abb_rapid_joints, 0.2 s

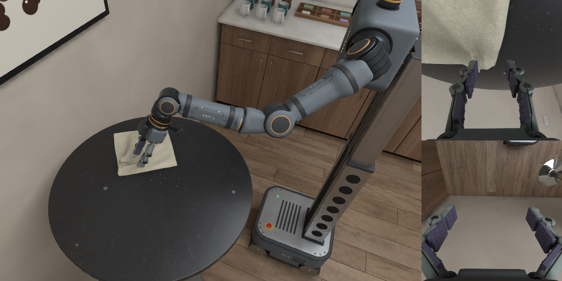R joints 4 143 112 142 -76 14, 402 -337 1417, 0 0 -100, 0 100 0, 106. L joints 42 34 57 13 -77 26, 640 569 1144, 34 33 -88, -69 72 0, 45. Torso joints 942. Camera 223 1088 1908, 22 -65 -73, -92 -38 5
T_ROB_R: MoveAbsJ [3.5,143.2,112.5,141.9,-75.6,13.6], vmax, fine, tool0;
T_ROB_R: g_MoveTo 105.9;
T_ROB_L: MoveAbsJ [42.2,33.7,56.8,12.8,-77.3,25.8], vmax, fine, tool0;
T_ROB_L: g_MoveTo 45.5;
Set_torso [942.0];

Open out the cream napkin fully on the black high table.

T_ROB_R: MoveAbsJ [3.6,143.2,112.6,141.8,-75.6,13.7], vmax, fine, tool0;
T_ROB_R: g_MoveTo 106.0;
T_ROB_L: MoveAbsJ [42.3,33.9,56.9,13.2,-77.8,25.7], vmax, fine, tool0;
